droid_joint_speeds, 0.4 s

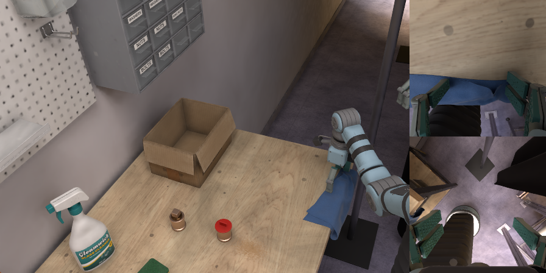R joints 70 0 45 0 -115 0, 552 -212 1055, 0 0 -100, 0 -100 0, 120. L joints 38 -14 73 -12 -111 -138, 472 121 910, 1 1 -100, 61 -79 0, 101. Torso joints 417. Camera -279 694 1855, 75 -17 -64, -30 -95 -10

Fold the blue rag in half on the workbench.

[0.00, 0.00, -0.01, 0.00, 0.00, 0.00, 0.00, 0.00, 0.00, 0.00, 0.00, 0.00, 0.00, 0.17, 0.000]
